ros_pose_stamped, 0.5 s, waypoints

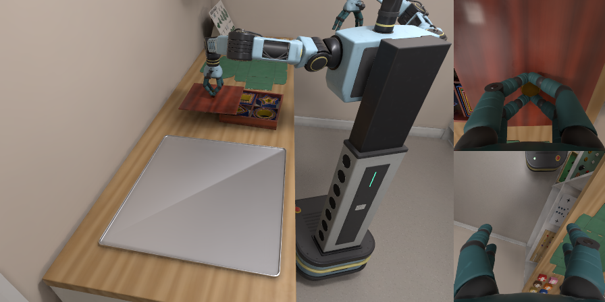R 540 -179 1161, 0 0 -100, 0 100 0, 112, tips 19 -66 131, 19 66 131, -19 66 131, -19 -66 131. L 371 565 957, 0 2 -100, 39 92 2, 0, tips 20 4 129, 19 -6 131, -19 -5 129, -19 8 130. Base. Camera -859 748 1589, 76 -15 -63, -20 -98 0
right_pose: {position: {x: 0.5405, y: -0.1789, z: 1.1606}, orientation: {x: 0.000, y: -1.000, z: 0.001, w: 0.001}}
right_gripper: {position: 0.1117}
right_thumb: {thumb_x: 0.0186, thumb_y: -0.0659, thumb_z: 0.1312}
right_index: {index_x: 0.0186, index_y: 0.0657, index_z: 0.1312}
right_middle: {middle_x: -0.0186, middle_y: 0.0657, middle_z: 0.1312}
right_ring: {ring_x: -0.0186, ring_y: -0.0657, ring_z: 0.1312}
left_pose: {position: {x: 0.3709, y: 0.5649, z: 0.9574}, orientation: {x: -0.201, y: -0.980, z: -0.009, w: 0.001}}
left_gripper: {position: 0.0000}
left_thumb: {thumb_x: 0.0202, thumb_y: 0.0044, thumb_z: 0.1290}
left_index: {index_x: 0.0186, index_y: -0.0059, index_z: 0.1306}
left_middle: {middle_x: -0.0186, middle_y: -0.0053, middle_z: 0.1288}
left_ring: {ring_x: -0.0186, ring_y: 0.0085, ring_z: 0.1297}
base: {forward: 0.0000, left: 0.0000, turn_left: 0.000}

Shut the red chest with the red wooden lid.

right_pose: {position: {x: 0.5402, y: -0.1790, z: 1.1609}, orientation: {x: 0.000, y: -1.000, z: 0.000, w: 0.000}}
left_pose: {position: {x: 0.3473, y: 0.4825, z: 0.9583}, orientation: {x: -0.213, y: -0.977, z: -0.003, w: 0.001}}
left_thumb: {thumb_x: 0.0188, thumb_y: -0.0123, thumb_z: 0.1192}
left_index: {index_x: 0.0186, index_y: 0.0238, index_z: 0.1106}
left_middle: {middle_x: -0.0186, middle_y: 0.0185, middle_z: 0.1133}
left_ring: {ring_x: -0.0186, ring_y: -0.0184, ring_z: 0.1129}
base: {forward: 0.0001, left: 0.0000, turn_left: 0.000}
